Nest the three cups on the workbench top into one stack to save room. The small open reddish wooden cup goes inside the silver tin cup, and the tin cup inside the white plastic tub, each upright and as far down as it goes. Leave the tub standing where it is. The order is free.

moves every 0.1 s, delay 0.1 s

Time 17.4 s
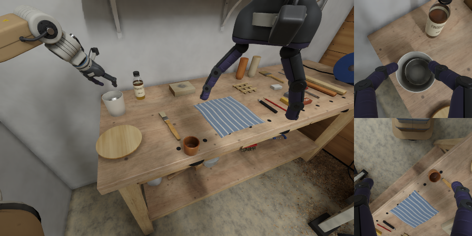C540 R531534305500600500409500541126t500426646i500574647e552479240 L424574400510581557599500483050t500534646i500467647e392521313

L532502475498503501500
L538503470497504501500t500504500i500496500
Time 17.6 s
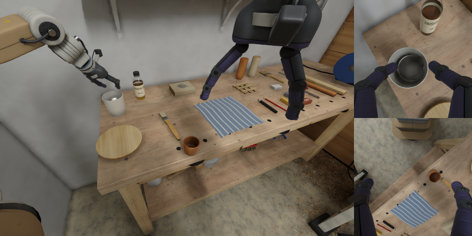C540 R531534305500600500409500541126t500426646i500574647e552479240 L431575395510582556598501481054t500536646i500465647e392521314

L542504467497504500500t500503500
L541504468497503500500t500504500i500495500
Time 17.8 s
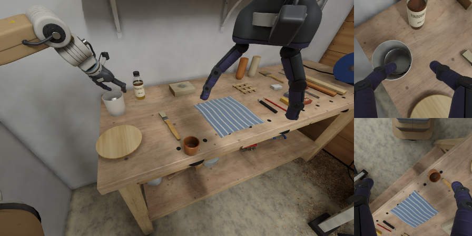C540 R531534305500600500409500541126t500426646i500574647e552479240 L440576388512583554598500479057t500538646i500463647e393521314

L541504468496503500500e515489507
L542504468496504500500t500504500i500495500e518485507
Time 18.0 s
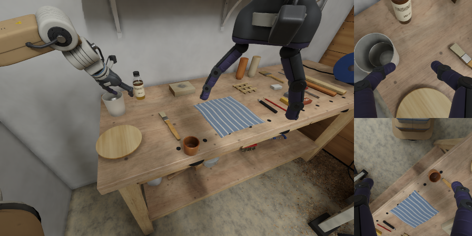C540 R531534305500600500409500541126t500426646i500574647e552479240 L449577382513585552597500476062t500540646i500461647e396519316

L543504467497504501500e521485508
L541504468497504501500t500504500i500496500e524483508
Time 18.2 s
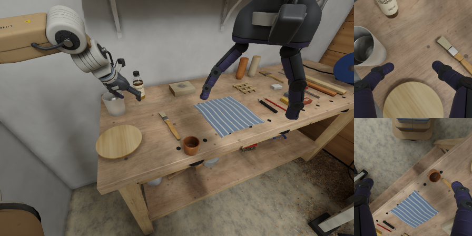C540 R531534305500600500409500541126t500426646i500574647e552479240 L456578377513585551597500474065t500541646i500459647e400515317

L541504467497504501500t500503500e527483508
L540504467496504500500t500504500i500496500e529486508
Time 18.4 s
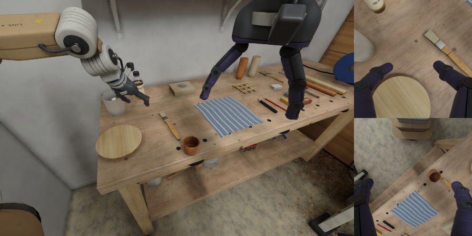C540 R531534306500600500409500541126t500426646i500574647e552479240 L464580370514586549596501472069t500543646i500457647e406511319

L542505467496504500500t500503500
L542504468497503500500t500504500i500496500e537487507
